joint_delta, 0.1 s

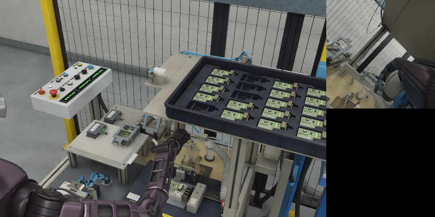R joints 48 38 -35 72 25 -32 27, 711 -287 255, 57 0 -82, 82 0 57, 0, tips 15 31 89, 16 44 91, 6 37 57, -9 34 51, -17 33 47. Torso joints 558. Camera -359 -694 1212, 75 34 -57, 41 -91 0

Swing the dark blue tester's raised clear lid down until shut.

R461517522557473486525500t501509496i502490495m500500498r500500498l500500499
